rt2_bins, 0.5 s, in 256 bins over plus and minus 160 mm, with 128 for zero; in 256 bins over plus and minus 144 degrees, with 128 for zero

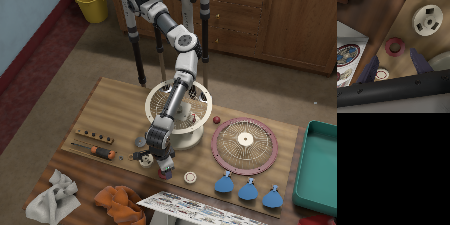R 820 304 65, 0 1 -100, -71 -70 -1, 69. Base. Camera 1325 622 1297, -50 -26 -83, -35 93 -8

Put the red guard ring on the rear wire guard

0 126 125 100 128 128 128 95 128 128 128
